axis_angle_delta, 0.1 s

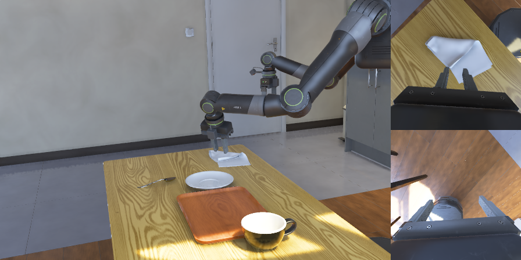R 596 -200 884, 0 0 -100, 0 -100 0, 110. L 568 370 809, 6 -37 -93, -100 3 -7, 32. Camera -158 1711 1271, 51 -82 -24, -86 -52 -6

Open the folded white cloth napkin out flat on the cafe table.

right position: 0.1 0.0 0.0; rotation: 0.74 -0.67 0.05 0.1
left position: 0.5 -0.5 -0.6; rotation: 0.59 -0.16 -0.79 15.2
